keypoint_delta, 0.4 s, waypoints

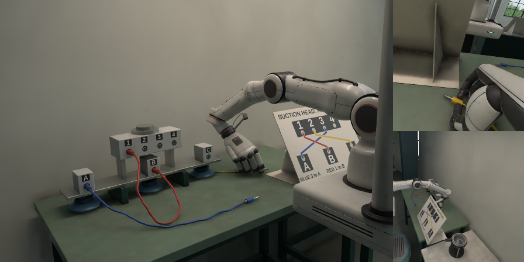R 240 491 1390, 41 91 11, 28 -1 -96, 1, tips 24 49 154, 26 81 156, 9 62 92, -14 58 83, -30 59 75. Base. Camera 490, -1 21 98, 100 4 0

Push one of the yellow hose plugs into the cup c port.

R506454507501499499499499508t502511496i502489495m500502497r500502497l500501498 B500500500
